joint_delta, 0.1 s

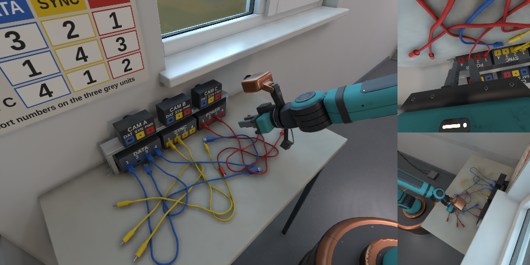R joints -33 -7 134 89 -8 -83, 594 313 55, 74 33 -59, -40 92 0, 22. Camera 131 655 506, 70 -26 -66, -37 -93 -3

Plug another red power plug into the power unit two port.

R455510489606319529500
